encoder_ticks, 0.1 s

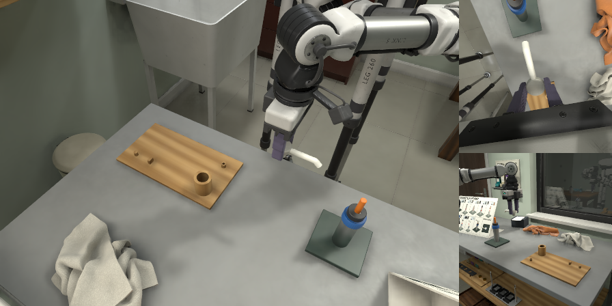R joints -77 107 76 110 69 96 48, 657 141 238, 0 0 -100, 99 11 0, 34. Torso joints 610. Base. Camera 1050 299 678, -54 -39 -75, -59 80 1
1170,3269,2911,3298,2831,3146,2592,34,610,0,0,2048

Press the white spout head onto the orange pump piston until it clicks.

1109,3275,2919,3265,2832,3151,2685,0,609,0,0,2048
